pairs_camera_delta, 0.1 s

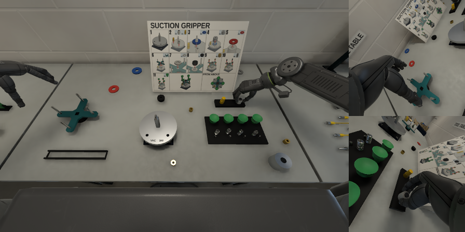R 307 -75 595, -1 54 84, -97 -22 14, 16, tips 13 24 104, 20 52 105, 5 54 105, -8 34 55, -18 33 50. L -397 -70 372, 0 54 84, -43 76 -49, 81, tips 13 10 103, 18 -89 104, 3 -90 105, -11 -90 102, -24 -88 86. Base. Head 0 57. Camera 497, 0 -54 -84

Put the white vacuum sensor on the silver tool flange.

R: position x=-4 y=-7 z=-15 rotation rx=+0.0 ry=-0.1 rz=-0.2 grip=-15 thumb thumb_x=+1 thumb_y=+6 thumb_z=-2 index index_x=-1 index_y=-2 index_z=-1 middle middle_x=+0 middle_y=-3 middle_z=-1 ring ring_x=+0 ring_y=+0 ring_z=-3 little little_x=+0 little_y=+0 little_z=-2 | L: position x=+0 y=+0 z=+0 | base forward=+0 left=+0 turn_left=+0.0
